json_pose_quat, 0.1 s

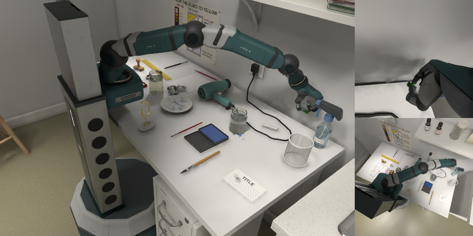R 640 -538 87, 0 -5 -100, 75 -66 3, 1, tips 17 33 107, 19 56 109, 7 44 66. Base. Camera -299 -1043 717, 44 69 -58, 85 -53 1
{"arm": {"position": [0.640, -0.538, 0.087], "rotation": [0.023, 0.910, 0.415, -0.011], "gripper": 0.001, "thumb": [0.017, 0.033, 0.107], "index": [0.019, 0.056, 0.109], "middle": [0.007, 0.044, 0.066]}, "base": [0.000, 0.000, 0.000]}

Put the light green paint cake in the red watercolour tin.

{"arm": {"position": [0.640, -0.538, 0.124], "rotation": [0.022, 0.910, 0.414, -0.012], "gripper": 0.000, "thumb": [0.018, 0.038, 0.105], "index": [0.019, 0.051, 0.106], "middle": [0.007, 0.045, 0.065]}}
